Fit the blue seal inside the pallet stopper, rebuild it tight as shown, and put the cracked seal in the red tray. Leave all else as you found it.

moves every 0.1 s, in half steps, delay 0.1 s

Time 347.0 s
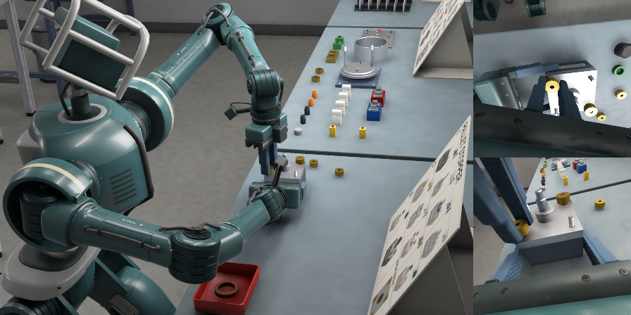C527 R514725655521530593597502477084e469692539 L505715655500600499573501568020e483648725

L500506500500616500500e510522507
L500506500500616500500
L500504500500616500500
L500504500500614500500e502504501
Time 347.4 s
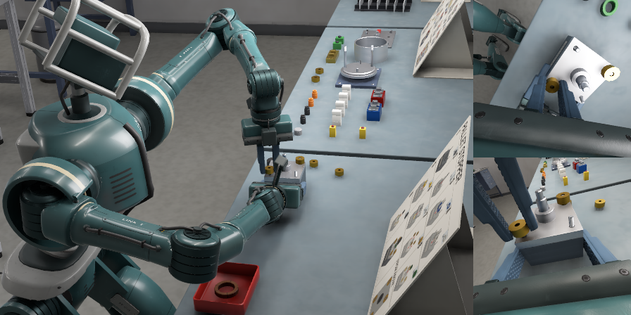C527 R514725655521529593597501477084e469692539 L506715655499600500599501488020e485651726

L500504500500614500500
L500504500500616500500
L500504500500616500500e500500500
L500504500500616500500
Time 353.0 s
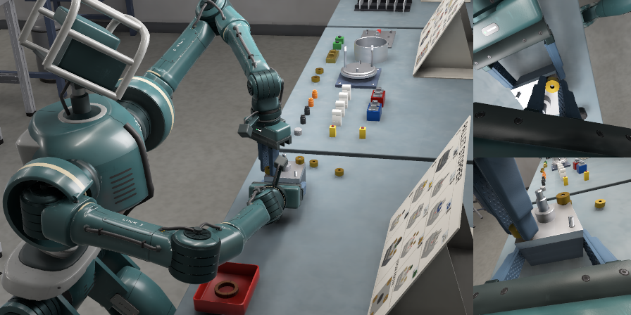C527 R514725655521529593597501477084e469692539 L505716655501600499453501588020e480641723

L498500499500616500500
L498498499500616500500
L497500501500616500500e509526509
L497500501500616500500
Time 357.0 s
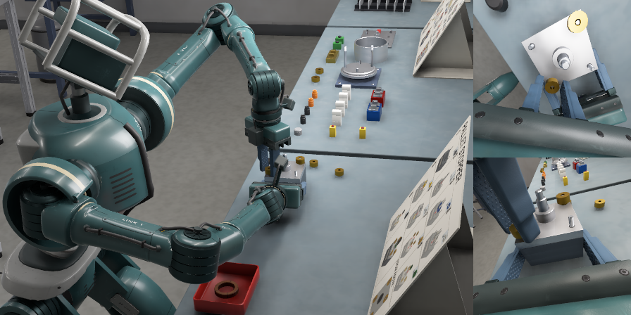C527 R514725655521530593597502477084e469692539 L507716654499600500576501435028e482646724

L499500502502386501500
L499500502500386500500e491480491
L500500500500386500500
L498500499500386500500
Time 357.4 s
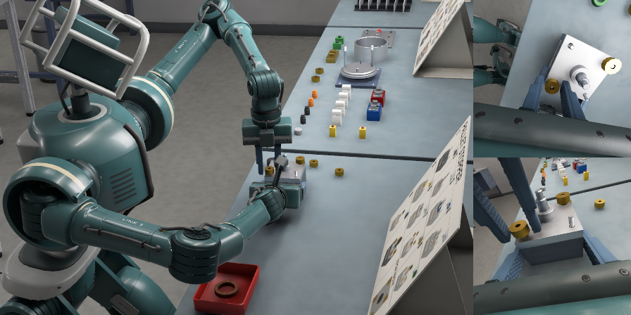C527 R514725655521529593597502477084e469692539 L506716655499600499599501516028e480640722

L498500499500386500500
L498500499500386500500e490480488
L500500500500386500500e497496496
L502498501500386500500e502502501
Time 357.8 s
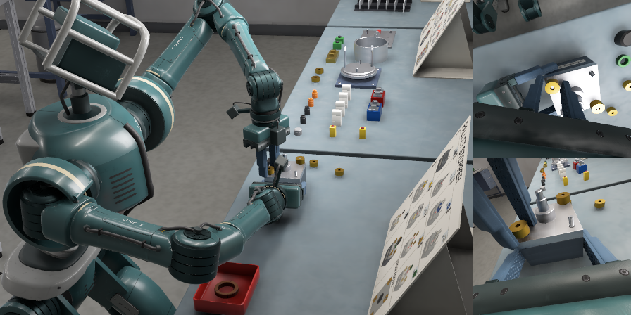C527 R514725655521529593597502477084e469692539 L505716655500600499551501586028e478636720

L502498501500386500500e500500500
L500500500500386500500e502504501
L500500500500386500500e500500500
L500500500500386500500e502502501
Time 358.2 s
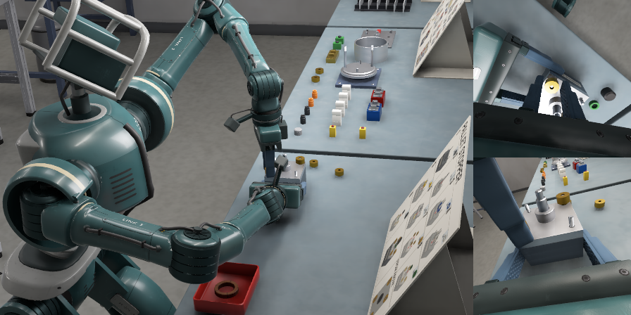C527 R514725655521529593597502477084e469692539 L505716655501600499467501595028e479637720

L500500500500390500500
L500500500500410500500e500498500
L500498500500436500500e504508506
L500500500498466499500
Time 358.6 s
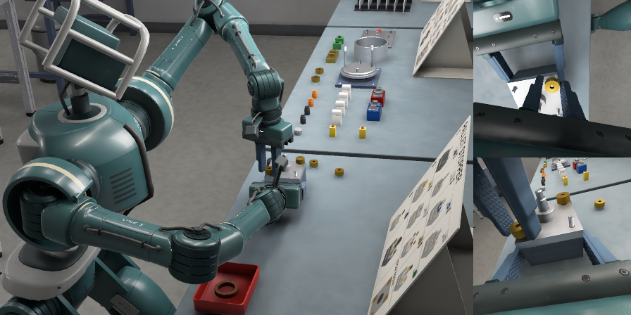C527 R514725655521529593597502477084e469692539 L505716654501600500415501553028e479637720

L498500499500488500472
L498500499500498500500
L500500500
hold
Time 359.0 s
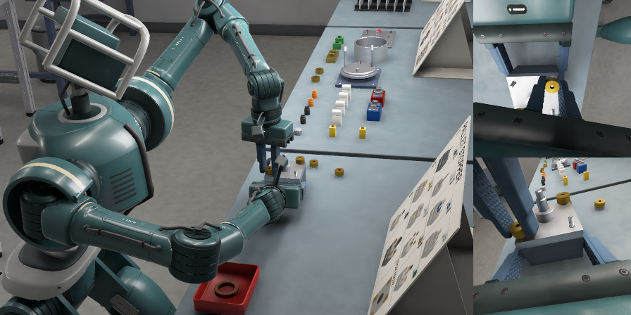C527 R514725655521530593597501477084e469692539 L505716654501600500412501548020e479637720

L500500500500506500500
L500500500500526500500
L500500500500550500500
L498500499500580500500
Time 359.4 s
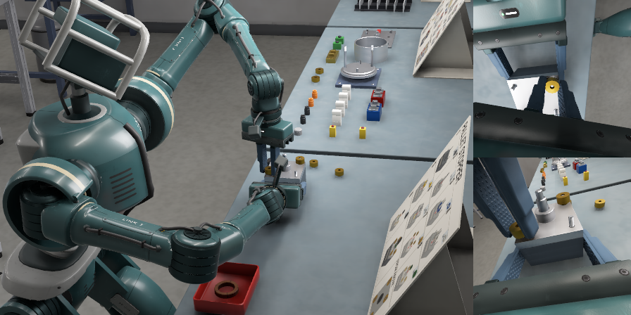C527 R514725655521529593597501477084e469692539 L505716654501600500424501565020e479638721

L498500499500602500500e511528514
L498500499500612500500
L499500502500614500500
L499500502500614500500
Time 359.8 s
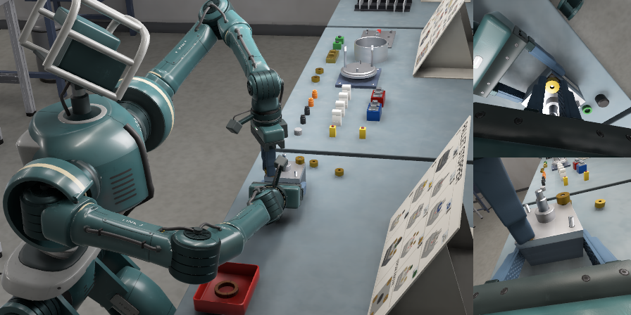C527 R514725655521529593597501477084e469692539 L505716655501600499495501600020e481643723

L500500500500614500500e511524510
L500500500500614500500
L500500500500614500500
L500502500500614500500
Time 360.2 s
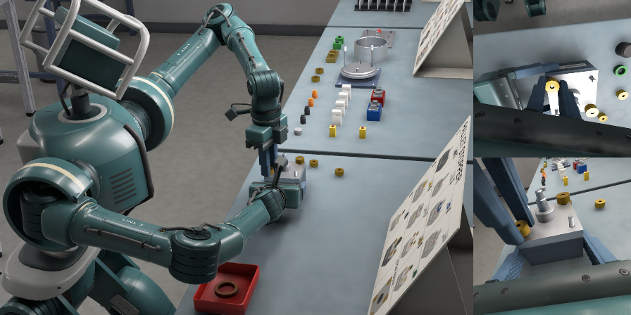C527 R514725656521529593597501477084e469692539 L506716655500600499574501568020e483648725

L500502500500614500500e508522506
L500502500500616500500
L500502500500614500500
L500502500500614500500e503500499
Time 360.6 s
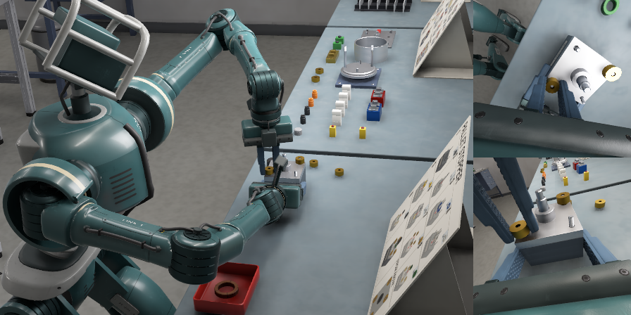C527 R514725656521529593597501477084e469692539 L506716655499600500599501487020e485651726

L500500500500614500500
L500500500500614500500
L500500500500614500500e499500497
L500500500500614500500
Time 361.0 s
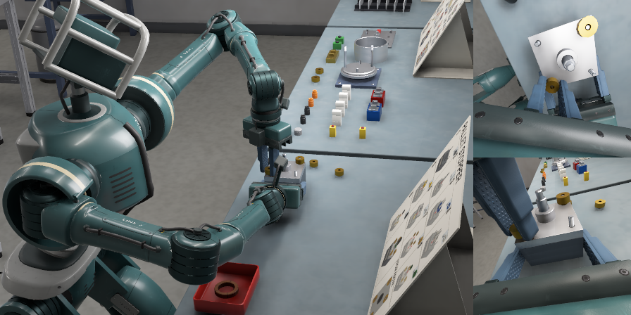C527 R514725656521529593597501477084e469692539 L506716654499600500554501416020e485651726

L500500500500614500500
L500500500500616500500e501498498
L500500500500614500500
L500500500500614500500
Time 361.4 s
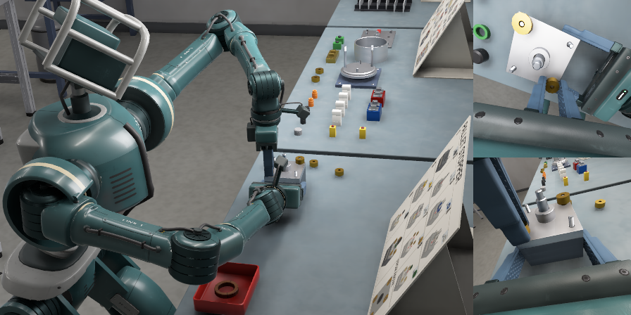C527 R514725656521529593597501477084e469692539 L506716654500600501470501404020e485652726

L500500500500610500500
L500500500500590500500
L500500500500566500500
L500500500500536500500
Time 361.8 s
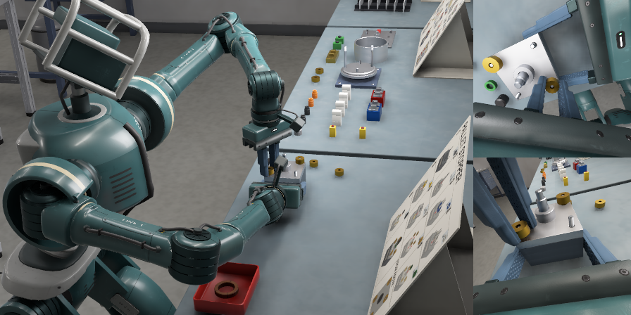C527 R514725656521529593597501477084e469692539 L505716654500600501417501445020e486653726

hold
hold
L500500500500500500514
L500500500500500500508
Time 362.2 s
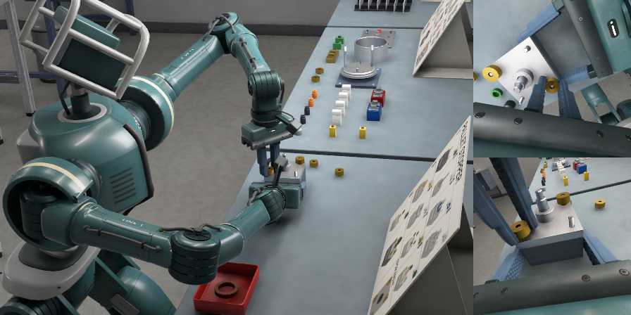C527 R514725656521529593597501477084e469692539 L505716654501600501414501449026e486653726

hold
hold
L500500500500496500500
L501500498500476500500
L501500498500450500500
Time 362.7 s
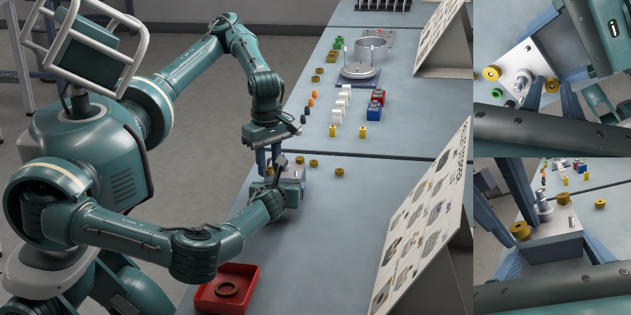C527 R514725656521529593597502477084e469692539 L505716654500600501416501446028e486653726

L500500500500420500500e496494498
L500500500500398500500
L500500500500388500500
L500500500500386500500e496484496
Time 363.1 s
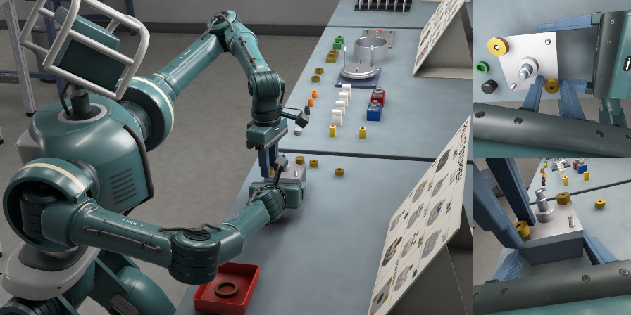C527 R514725655521529593597502477084e469692539 L506716653500600501466501406028e484650726

L500500500500386500500
L500500500500384500500
L499500502500384500500e494484495
L499500502502386501500
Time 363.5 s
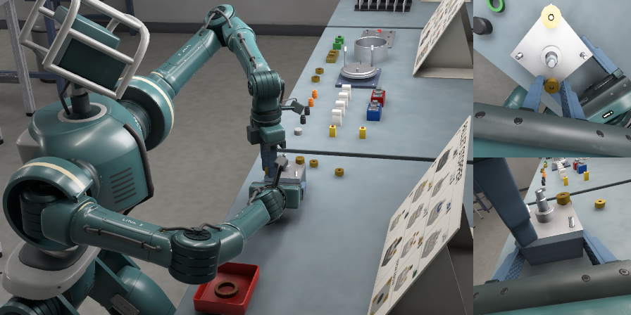C527 R514725655521529593597502477084e469692539 L507716654499600500551501414028e483647725

L500500500500386500500
L498500499500386500500
L498500499500386500500e491482491
L500500500500386500500
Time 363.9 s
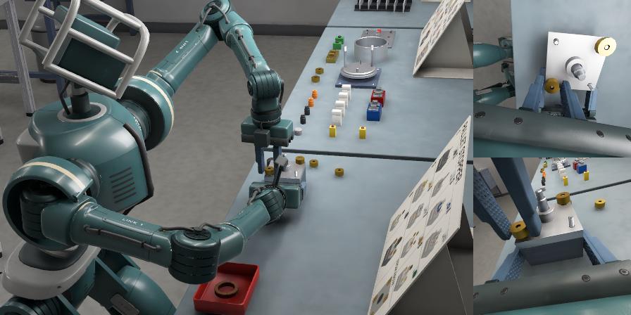C527 R514725655521529593597502477084e469692539 L506716655499600500599501483028e481642723

L500500500500386500500
L500498500500386500500
L500500500500388500500e490478488
L502500501500386500500e497494496
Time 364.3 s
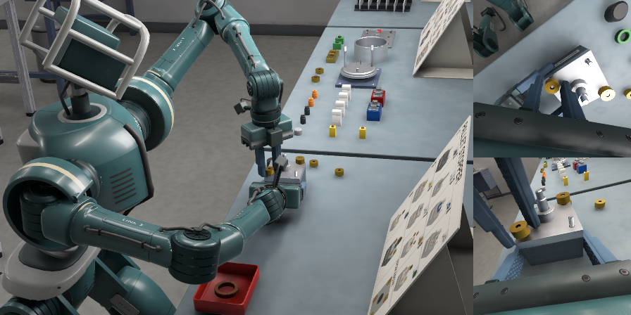C527 R514725655521529593597502477084e469692539 L506716655500600499576501565028e478636720

L500500500500386500500e500502500
L500500500500386500500e500500500
L500498500500386500500e501502503
L500498500500386500500e500500500
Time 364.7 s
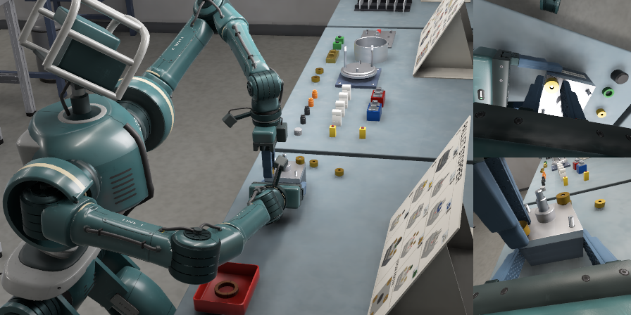C527 R514725655521529593597502477084e469692539 L505716655501600499500501600028e479637720

L500500500500386500500e501502503
L500500500500390500500
L500502500500410500500e500498500
L498500499498436499500e504510506
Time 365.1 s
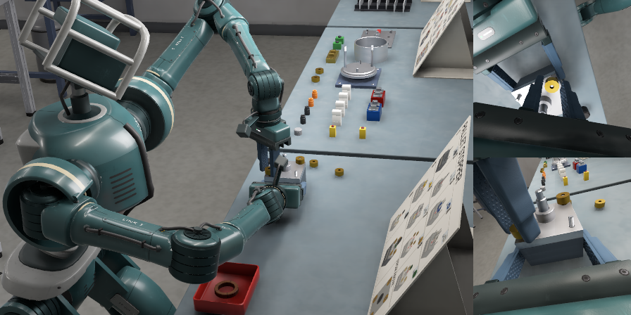C527 R514725655521529593597502477084e469692539 L505716655501600500425500566028e478636720

L500500500498466499500
L500500500500490500472
hold
hold
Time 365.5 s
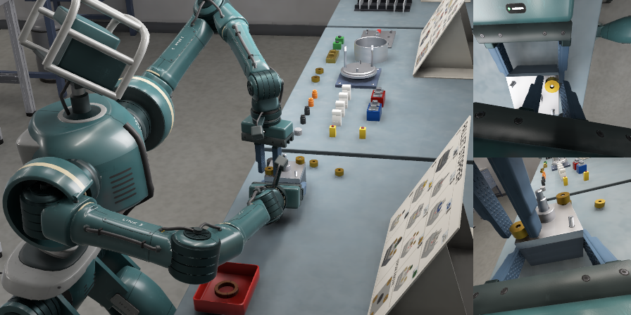C527 R514725655521529593597502477084e469692539 L505716654501600500413501549023e479637720

L500500500500500500500
L500500500500504500500
L500500500500524500500
L500500500500550500500
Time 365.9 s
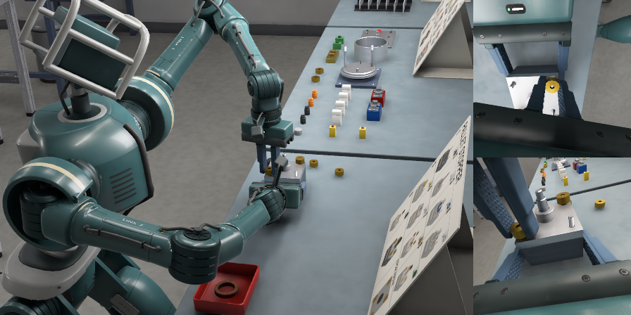C527 R514725655521529593597501477084e469692539 L505716654501600500415501552020e479637721

L498500499500580500500
L498500499500602500500e513528513
L498500499500612500500
L500500500500614500500
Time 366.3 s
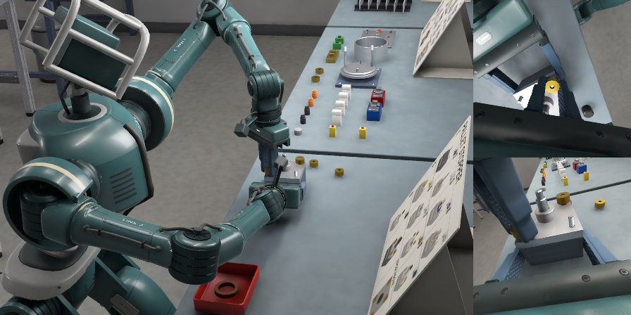C527 R514725655521529593597501477084e469692539 L505716655501600499463501593020e481642723

L498500499500614500500
L498500499500612500500e509526509
L497500501500614500500
L499500502500614500500
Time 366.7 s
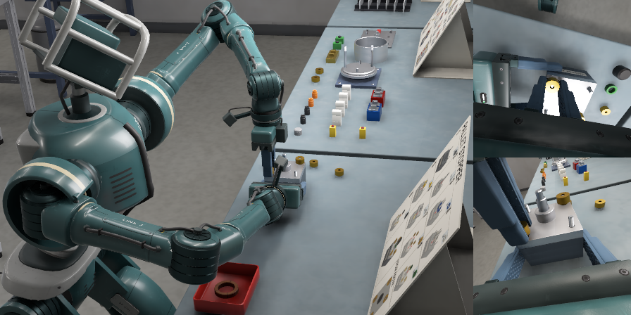C527 R514725655521529593597501477084e469692539 L505716655500600499547501588020e483647725

L499500502500614500500
L499500502500614500500e508520506
L499500502502614501500
L501500503502614501500
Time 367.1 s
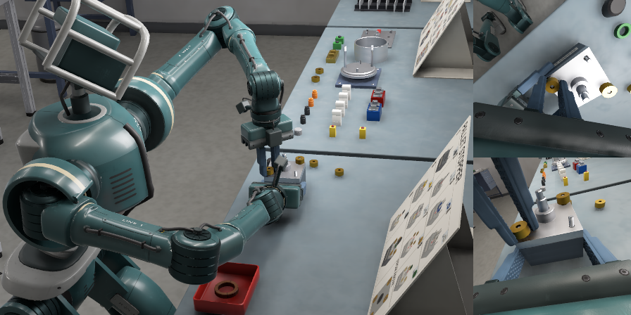C527 R514725656522529593597501477084e469692539 L506716655499600499598501520020e485651726

L501500503500614500500
L501500503500614500500
L502500501500614500500
L502500501500614500500e497490496
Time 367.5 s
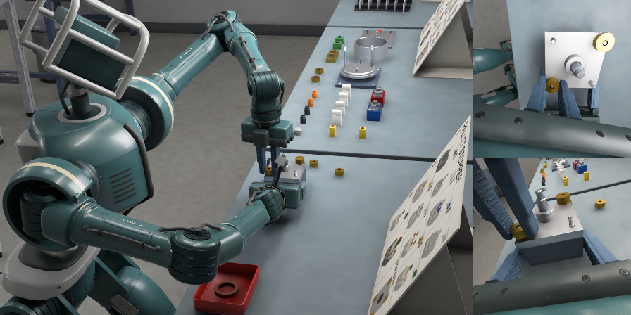C527 R514725656522529593597502477084e469692539 L506716655499600500578501438020e485653726

L500500500500614500500
L500500500501614498500
L500500500500614500500e498498499
L500500500500612500500
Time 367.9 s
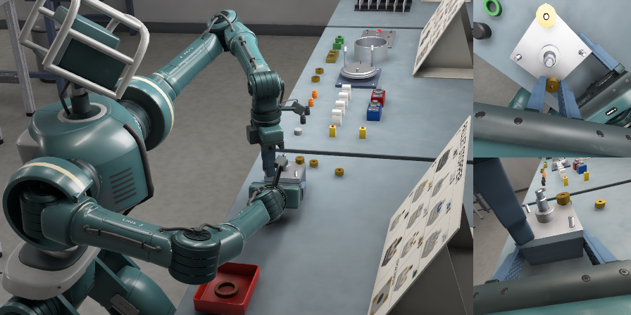C527 R514725656521529593597501477084e469692539 L506716654499600501503501400020e485651726

L500500500500614500500
L500500500500610500500
L501500498500590500500
L501500498500564500500
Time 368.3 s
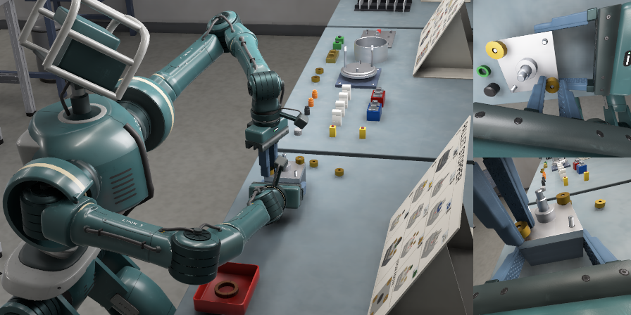C527 R514725656521529593597502477084e469692539 L505717654500600501428501431020e485653726

L501500498500534500500
hold
L500500500500502500500
hold
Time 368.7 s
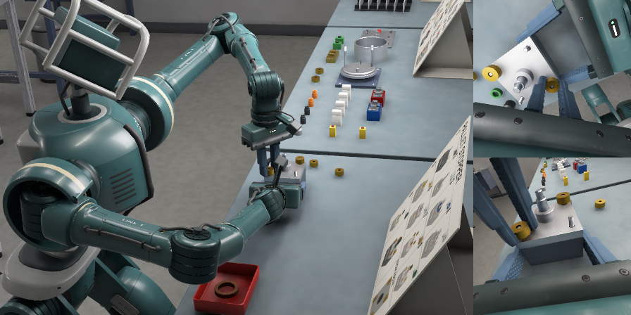C527 R514725655521529593597502477084e469692539 L505717654501600501414501449020e486653726

hold
L501500498500500500515
L501500498500500500508
hold
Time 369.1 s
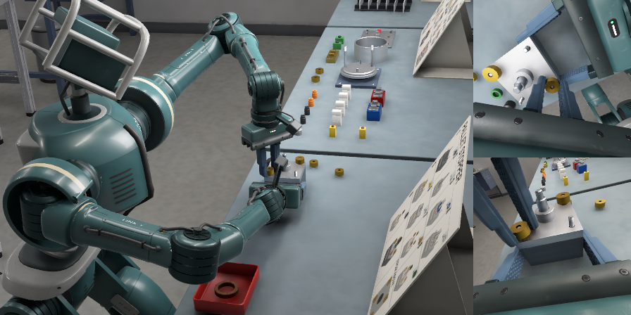C527 R514725655521529593597502477084e469692539 L505717653501600501414501449030e486653726

hold
L499500502500496500500
L500500500500476500500
L500500500498450499500
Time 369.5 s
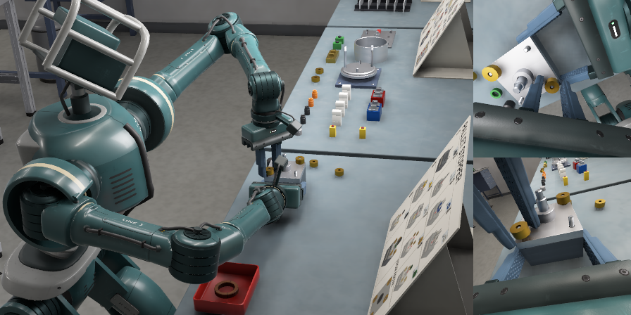C527 R514725655521530593597502477084e469692539 L505717653500600501418501442028e485653726

L500500500500420500500e497494501
L497500501500396500500
L498500499500388500500
L500500500500386500500
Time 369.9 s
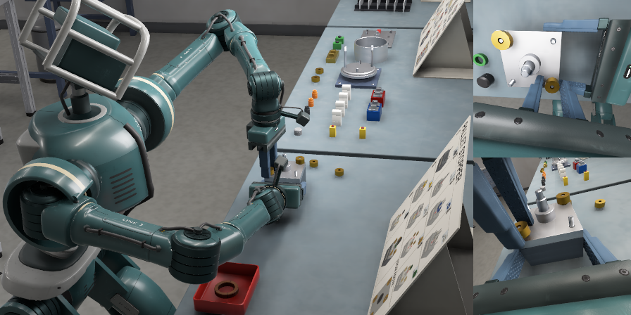C527 R514725655521530593597502477084e469692539 L506717654500600501477501403028e484650726

L502500501500386500500e496486496
L500500500500386500500
L500500500500386500500
L500498500500386500500
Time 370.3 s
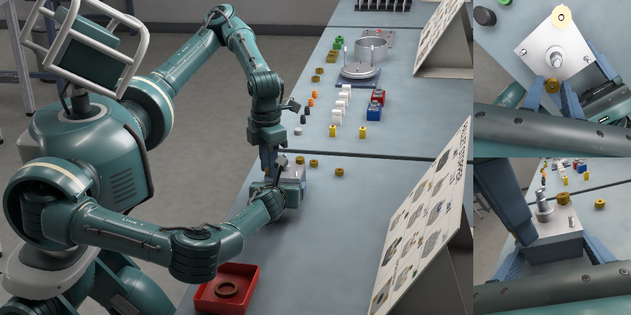C527 R514725655521529593597502477084e469692539 L506717654499600500560501420028e483646725

L500498500500388500500e493484492
L500500500500386500500
L500500500500386500500
L500500500500386500500
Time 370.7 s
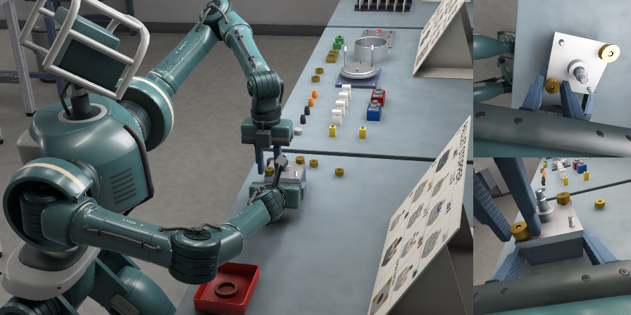C527 R514725655521529593597502477084e469692539 L506716655499600500600501494028e481642723

L498500499500386500500
L500500500500386500500
L500500500499386502500e495488493
L500500500500386500500e500500500
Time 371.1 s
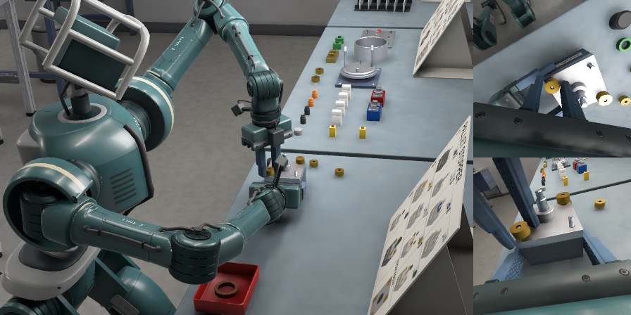C527 R514725655521529593597502477084e469692539 L506716655500600499569501573028e479636720

L500500500500386500500e503504504
L500500500500386500500e500498500
L500500500500386500500e500500500
L500500500500386500500e498498499
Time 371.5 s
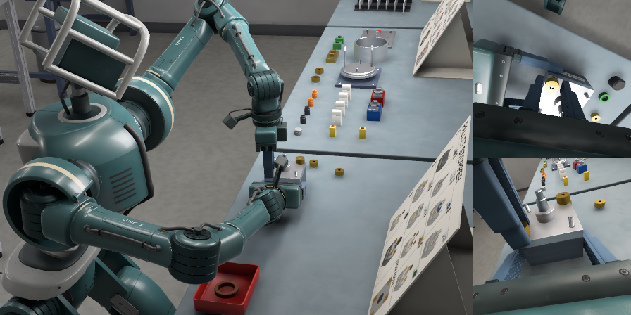C527 R514725655521529593597502477084e469692539 L505717655501600499488501599028e479637720

L500500500500386500500e501502503
L500500500500390500500e500498500
L500500500500412500500e503504504
L500500500500436500500
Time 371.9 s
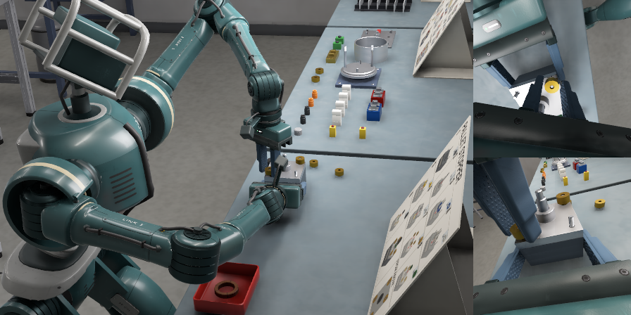C527 R514725655521530593597501477084e469692539 L505716654501600500421501562028e479637720

L500500500500464500500
L500498500500490500472
L500500500
hold
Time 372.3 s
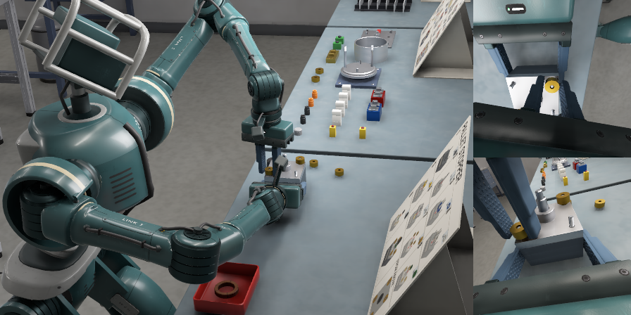C527 R514725655521529593597501477084e469692539 L505716654501600500412501548021e479636720

hold
L500500500500504500500
L500500500500524500500
L500500500500548500500e506518510
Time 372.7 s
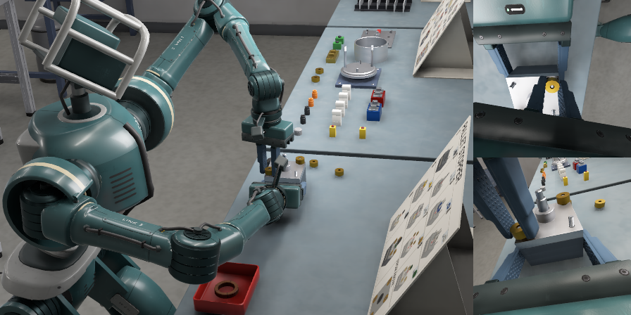C527 R514725655521529593597501477084e469692539 L505716654501600500417501555020e479637720

L500500500500576500500
L500500500500598500500
L500500500500608500500
L500500500500608500500
